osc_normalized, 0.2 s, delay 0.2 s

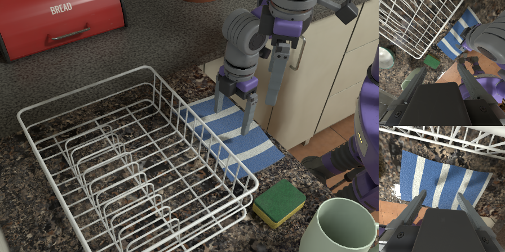R 406 250 52, 1 0 -100, 78 -63 1, 80. L 343 366 272, 0 0 -100, 0 -100 0, 80. Camera 394 940 725, 11 -69 -72, -98 -20 4

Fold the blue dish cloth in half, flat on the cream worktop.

[0.007, -0.007, -0.062, 0.000, 0.000, 0.000, -1.00, 0.000, 0.000, 0.000, 0.000, 0.000, 0.000, -1.00]
